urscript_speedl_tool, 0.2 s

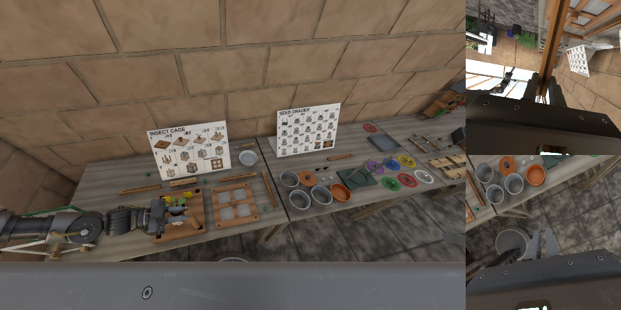R 601 473 82, 0 94 34, 100 0 0, 11. L -171 585 185, 94 27 20, -21 0 98, 21. Base. Head 0 52. Camera 828, 0 79 62, 100 0 0

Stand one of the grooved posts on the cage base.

speedl(in_tool([0.000, 0.000, 0.000, 0.00, 0.00, 0.00]), a=5) # right
rq_move(230) # right
speedl(in_tool([0.029, -0.009, 0.027, 0.00, 0.00, 0.00]), a=5) # left
rq_move(234) # left
set_base([0.000, 0.000, 0.00])
set_head([0.00, 0.00])
